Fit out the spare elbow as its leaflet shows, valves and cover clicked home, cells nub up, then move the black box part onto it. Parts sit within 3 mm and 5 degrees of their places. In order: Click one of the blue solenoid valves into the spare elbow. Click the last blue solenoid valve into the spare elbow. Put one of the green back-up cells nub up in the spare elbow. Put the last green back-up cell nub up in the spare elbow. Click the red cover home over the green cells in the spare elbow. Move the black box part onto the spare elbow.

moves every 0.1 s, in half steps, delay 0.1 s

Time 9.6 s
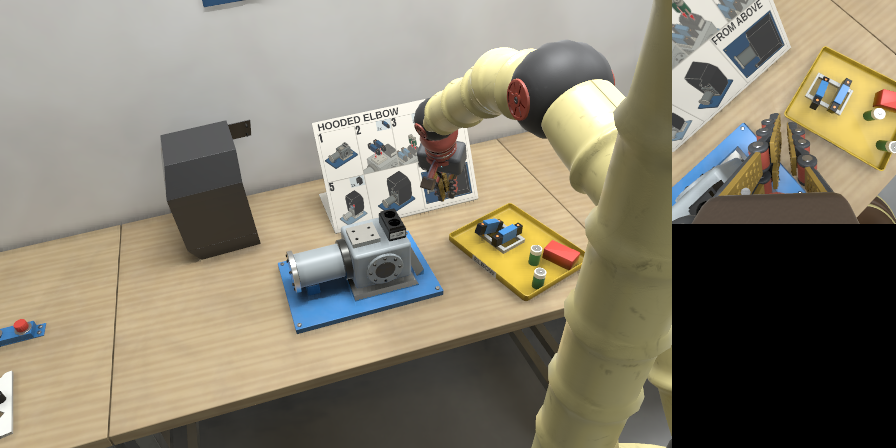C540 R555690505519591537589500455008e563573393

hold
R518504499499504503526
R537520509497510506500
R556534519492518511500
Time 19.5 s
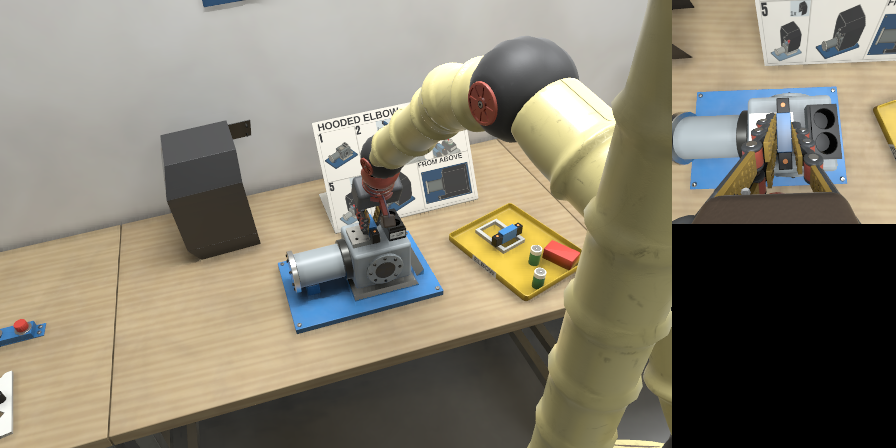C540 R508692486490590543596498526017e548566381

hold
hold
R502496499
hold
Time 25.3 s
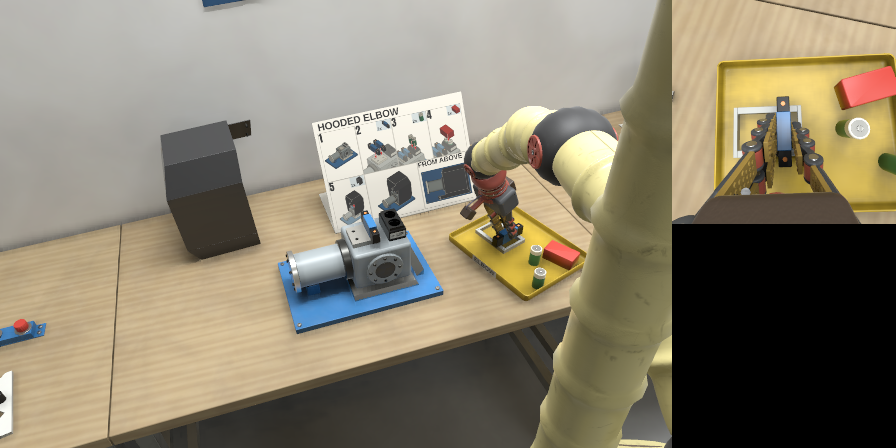C540 R593724508534592521553500415018e575601407

R455412484500490500500
R434412479500480500500
R423418476498472501500
R418428475498464501500
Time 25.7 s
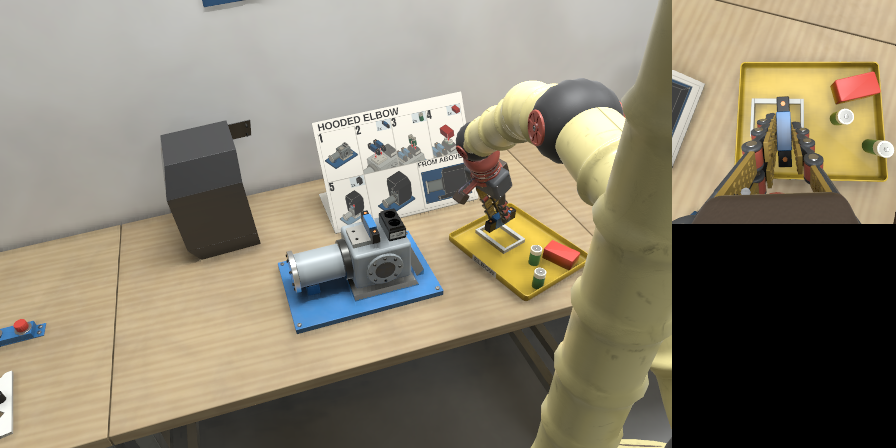C540 R585708506533591525559501419018e572587401

R416430476500462500500
R412436473500462500500
R409436472500462500500
R409438472498462501500
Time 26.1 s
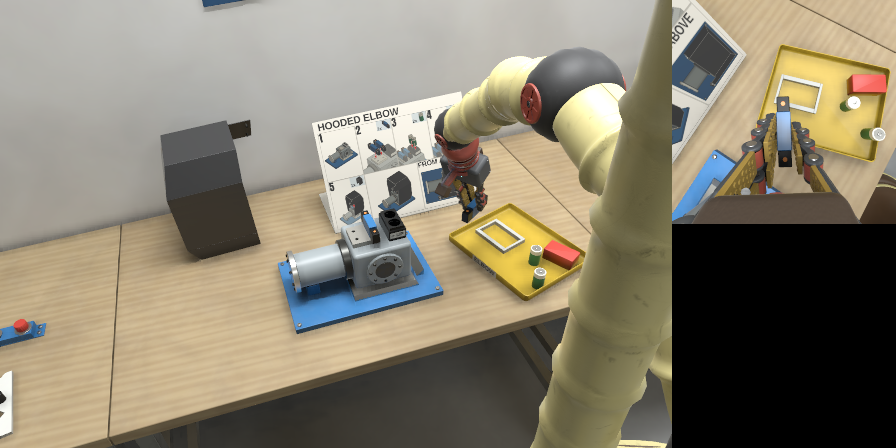C540 R567694501526591532577500437018e566574393

R410438474498460501500
R410438474498460501500
R409438472500462500500
R407440471500462500500
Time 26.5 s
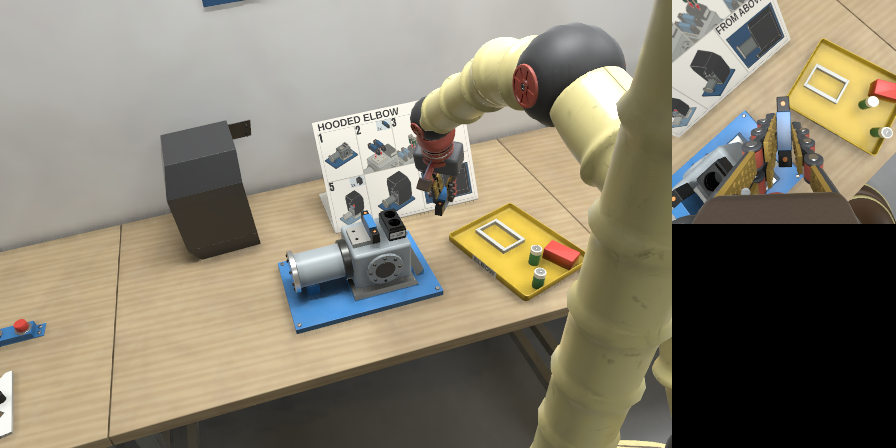C540 R549683496517591537592500460018e561564385

R406444470500460500500
R404448471498460501500
R403456469498460501500
R399466471501462502500
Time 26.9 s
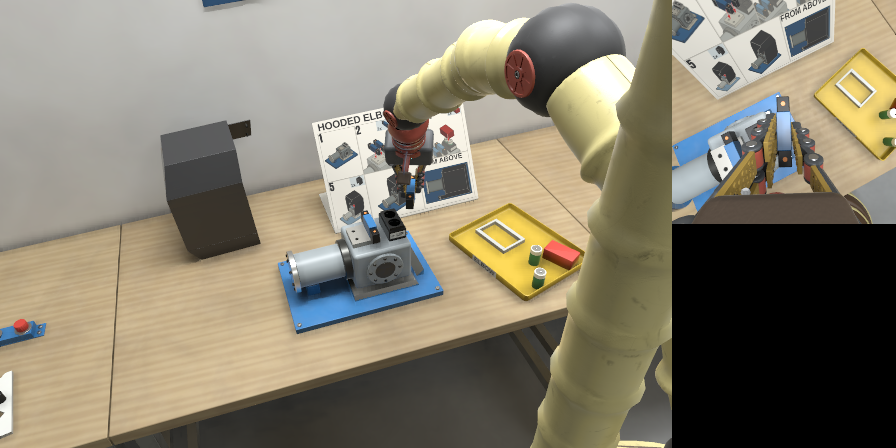C540 R529672491506591540599499486018e556557378

R399482469501462502500
R406508470501464502500
R419534474498466501500
R443564479498474501500
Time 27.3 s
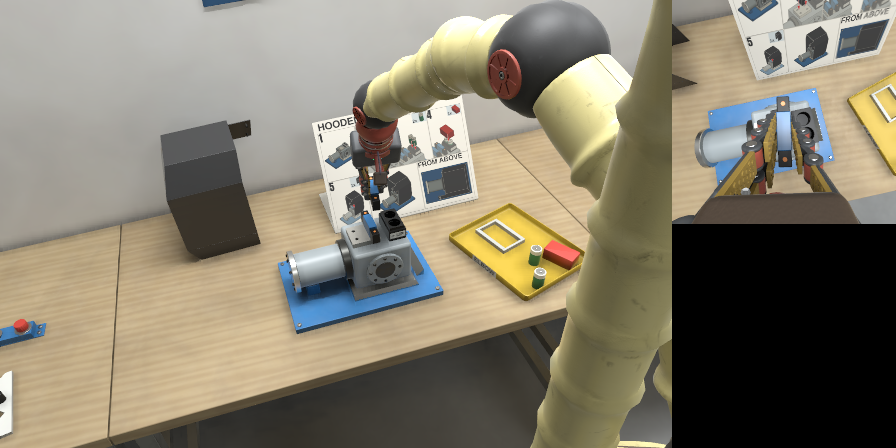C540 R509669486496591541599499512018e550555375

R464578488501480502500
R484572493
R497550495501496502500
R503522496
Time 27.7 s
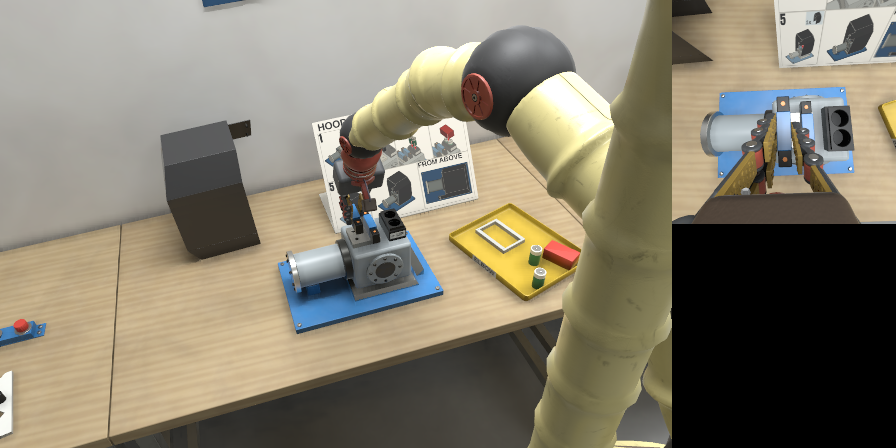C540 R499684484490591539596499526018e546562378

R503504496
hold
hold
hold
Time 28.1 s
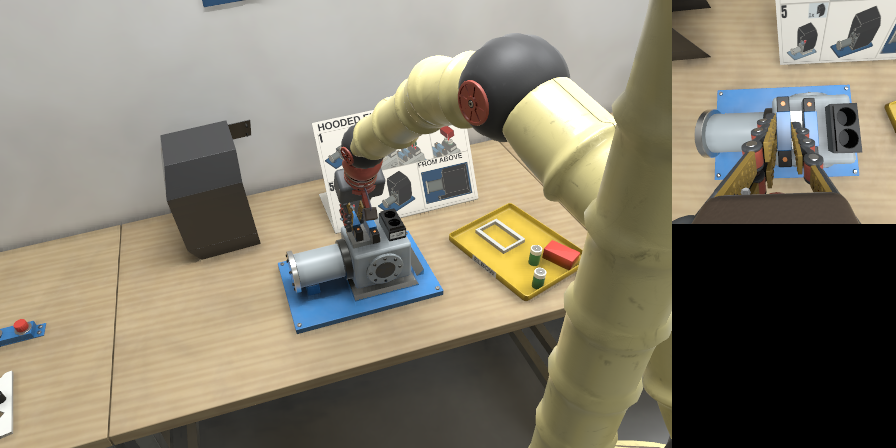C540 R499687483489591539596500527018e545564379

hold
hold
R504496498
hold
hold
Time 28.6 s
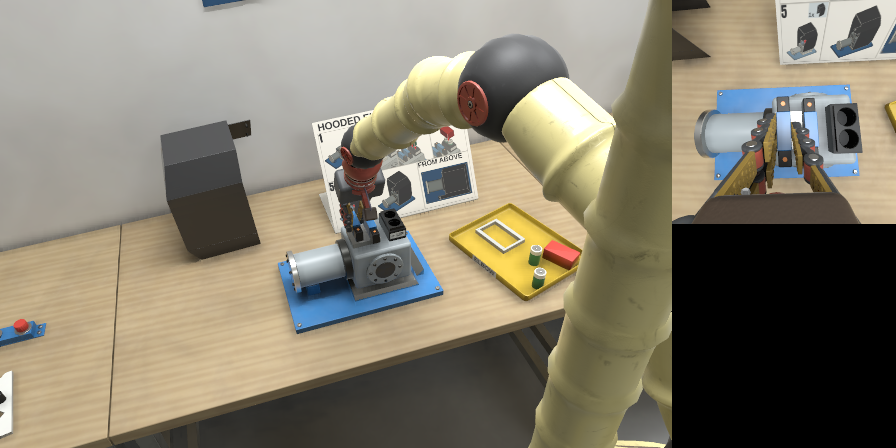C540 R499687484489591539596500526018e545564379

hold
R502496499
R503498501496498497500
R503502501
R502504499
R503506496
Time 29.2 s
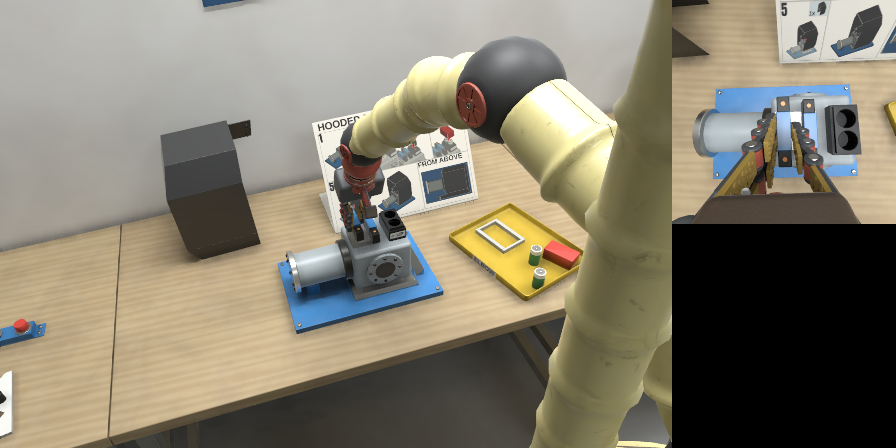C540 R499688484490592537596499527018e545565381

R502506495
R502506495
R503506496
R502506499
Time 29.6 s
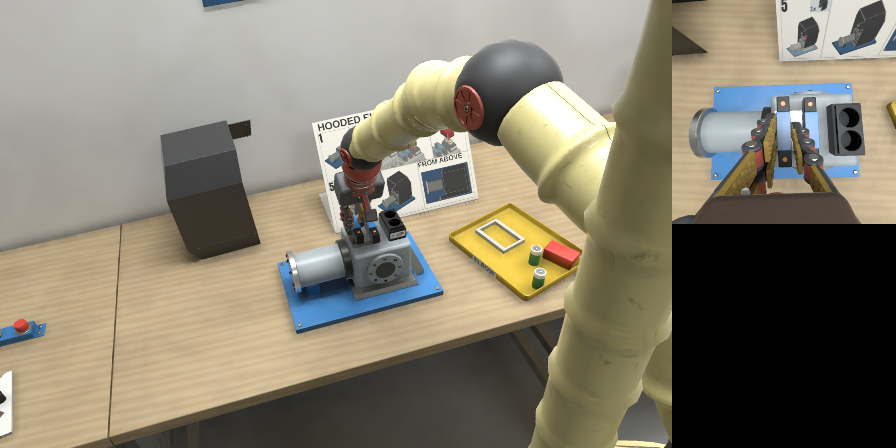C540 R499690484490592537596499527018e544566381

R504508498
R504508498
R504506498
R504508498
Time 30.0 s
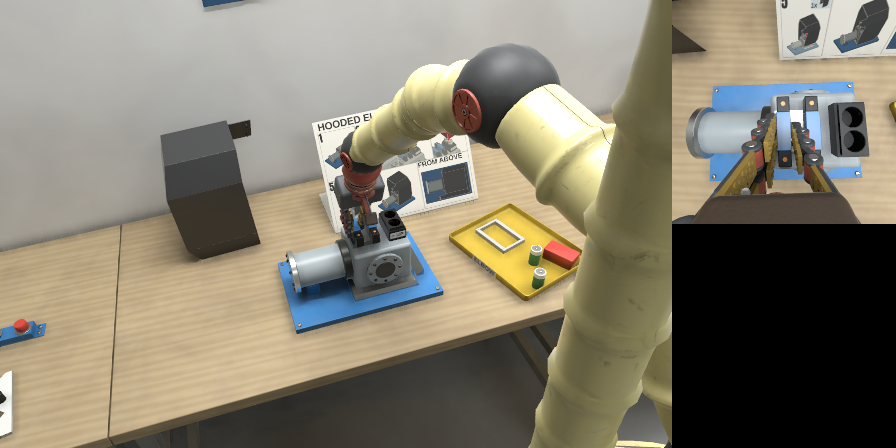C540 R499692484490592537596499527018e544567382

R504512498
R504514498
hold
hold
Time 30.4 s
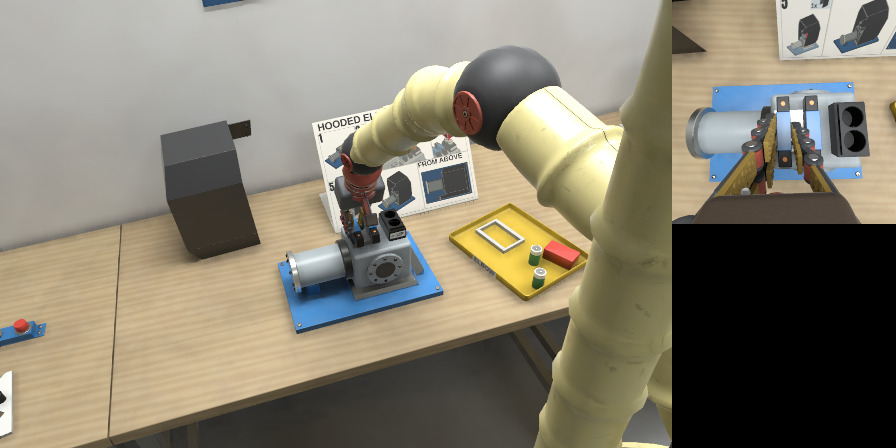C540 R499692484490592538596500527018e544568382

R504506498
R504498498
R504496498
R504494498
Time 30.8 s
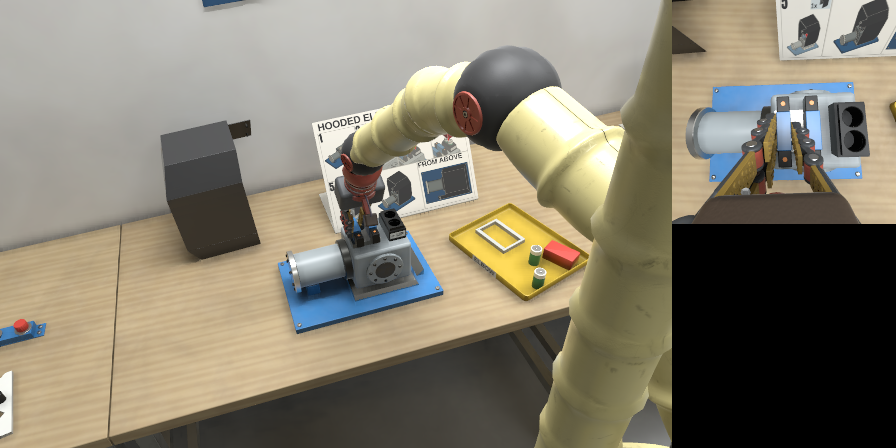C540 R499692484490592538596500527018e544568382

hold
hold
R504496498500502500514
R504498498500502500507
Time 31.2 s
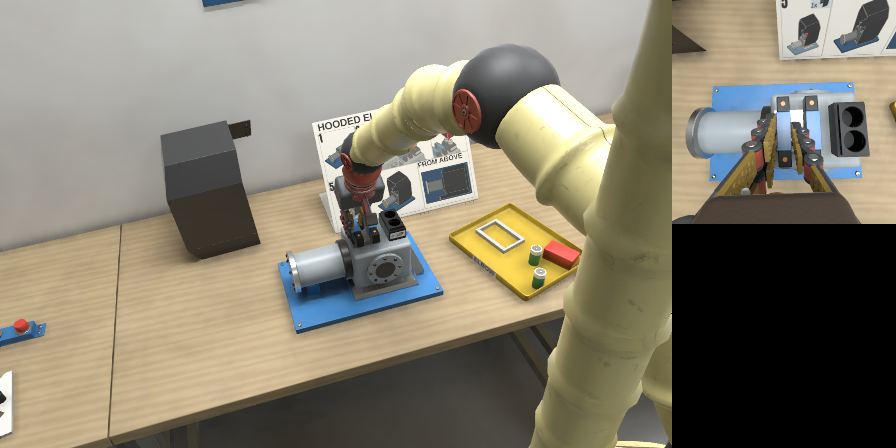C540 R499692484490592537596499527018e544567382

hold
hold
hold
hold
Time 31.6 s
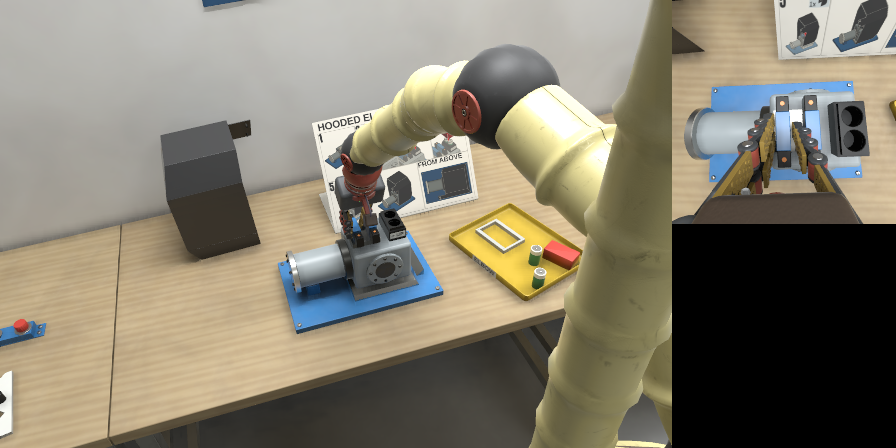C540 R499692484490592537596499526024e544567382

hold
R501496497500498500485
hold
hold
hold
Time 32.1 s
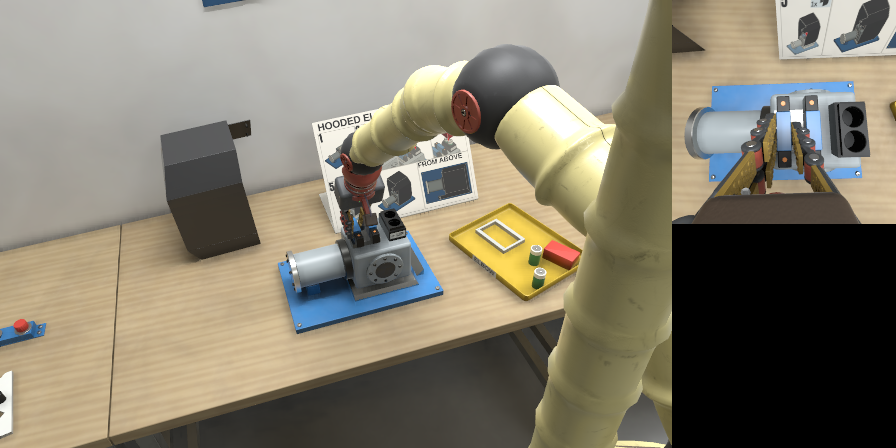C540 R499692484490592537596499527018e544568382

hold
hold
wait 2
R501484497
R501474497
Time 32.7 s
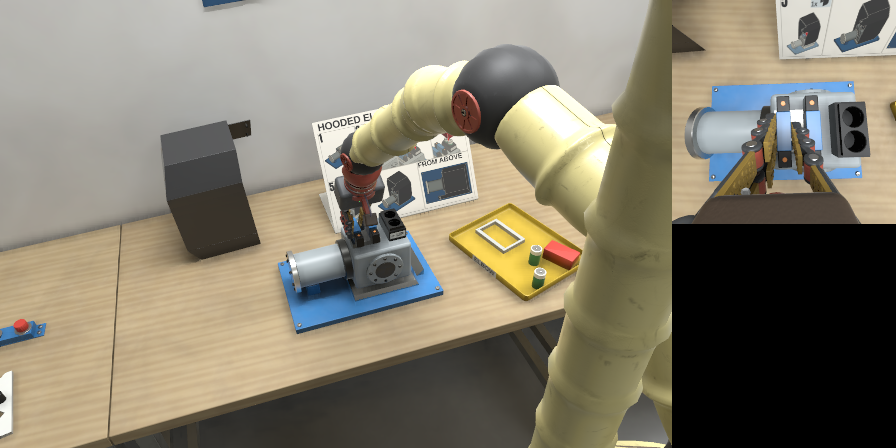C540 R499692484490592537596499527018e544568382

R501466497
R503470496
R503482496
hold
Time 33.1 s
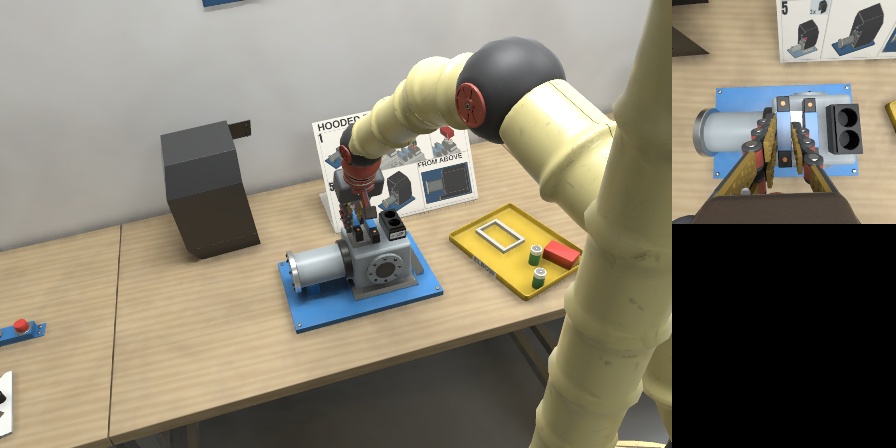C540 R499687484490592537596499527018e545565380

hold
hold
hold
hold
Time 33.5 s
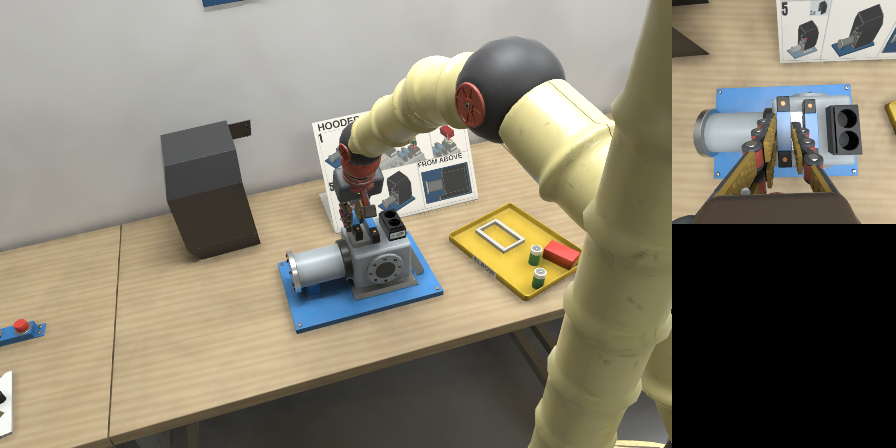C540 R499687484490592537596499527018e545565380

hold
R503494496
R503494496
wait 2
R503496496
R503500496499502498500
R504504498
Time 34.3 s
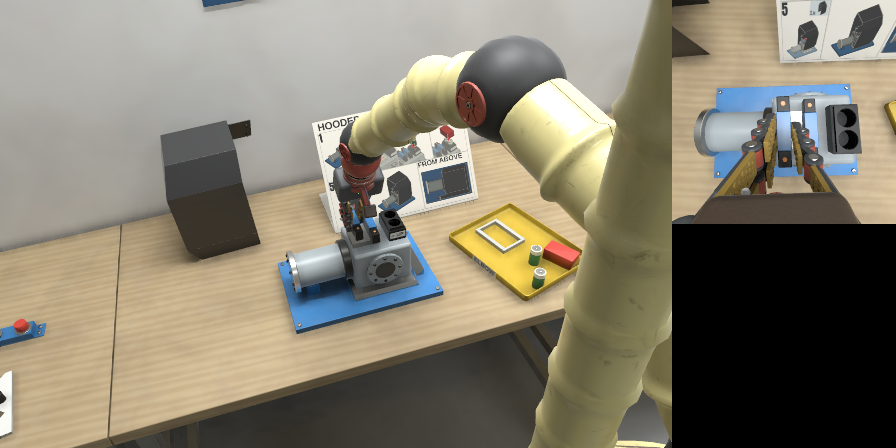C540 R499687484490592537596499527018e545565380

R504506498501502497500
R504506498
R503506496
R503506496
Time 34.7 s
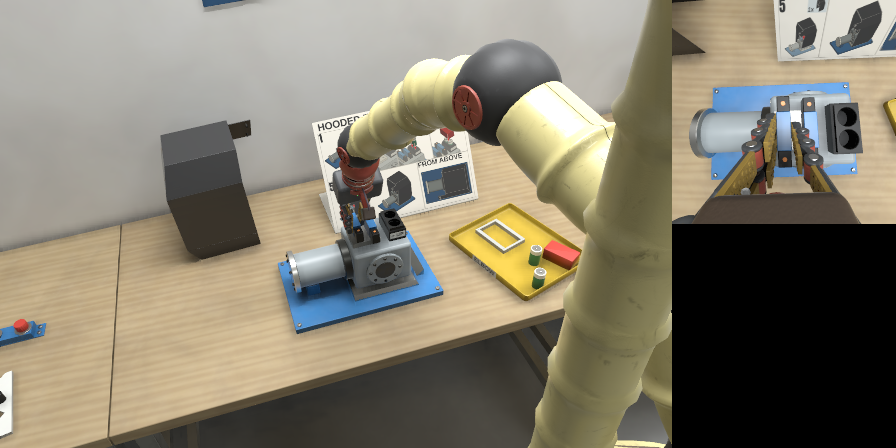C540 R499689484492593537597498526018e544566381

R503506496
R504508498
R504508498
R505512497
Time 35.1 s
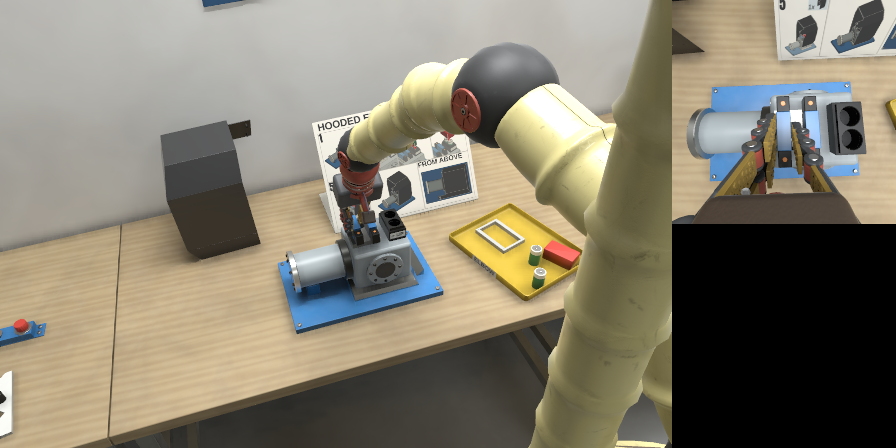C540 R499690484492592538596498526018e544567381

R505510497
R505508497
R505512497
R504516495499500498500
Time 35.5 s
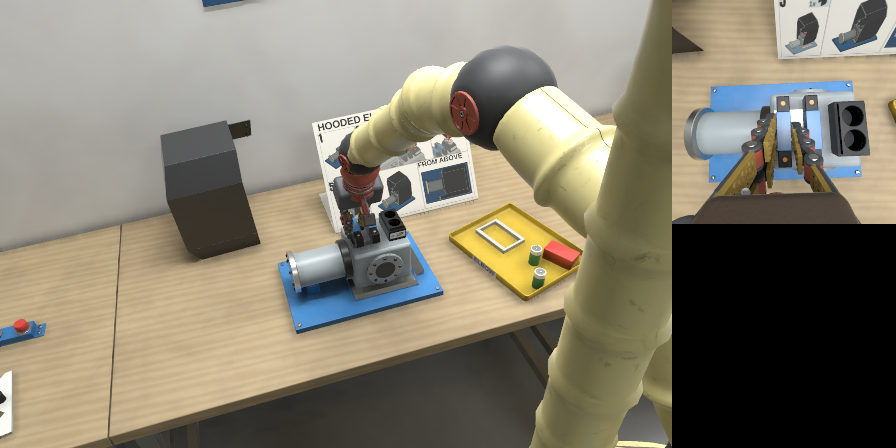C540 R499692484491592537597498526018e544568382

hold
hold
R504506495
R504498495
